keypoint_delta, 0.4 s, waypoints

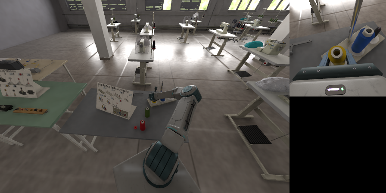R 112 758 782, 17 68 71, 97 0 -23, 45. Base. Head -27 44. Camera 867, 0 70 72, 100 0 0

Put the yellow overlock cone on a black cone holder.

R500508499510500498490500502 B500500500 E500500
